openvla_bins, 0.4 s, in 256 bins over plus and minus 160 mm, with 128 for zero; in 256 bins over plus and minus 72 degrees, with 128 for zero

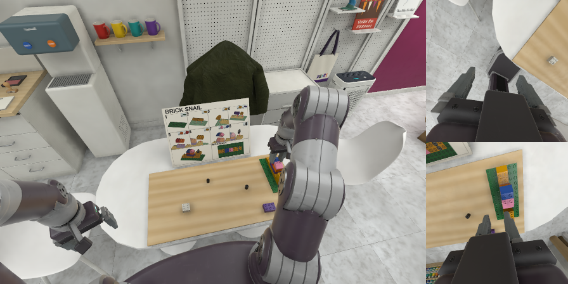R 274 73 830, 0 66 75, 98 -14 11, 32. L -337 262 545, 0 66 75, 83 -42 38, 94. Base. Camera 819, 0 -67 -75

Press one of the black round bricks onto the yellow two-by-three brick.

64 173 125 128 131 132 86 128 128 128 128 128 128 255 128 128 128
